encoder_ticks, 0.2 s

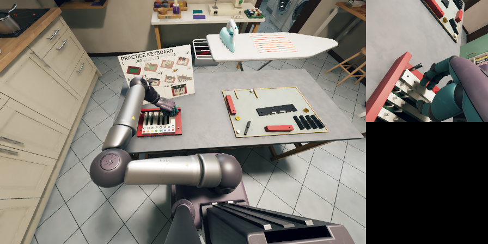R joints -87 72 -84 92 34 91 87, 406 198 73, -17 -1 -99, -2 -100 1, 25, tips 15 27 124, 24 67 125, 6 67 126, -10 41 65, -21 39 59. Torso joints 578. Base. Head -4 60. Camera 8 151 666, 50 -4 -87, -8 -100 0
1063,2868,1098,3097,2438,3081,3035,25,15,27,124,24,67,125,6,67,126,-10,41,65,-21,39,59,578,0,0,2048,1998,2731

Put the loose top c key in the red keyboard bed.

1072,2874,1112,3092,2448,3078,3036,25,15,28,124,24,67,125,6,67,126,-10,41,65,-21,39,59,578,0,0,2048,1997,2731
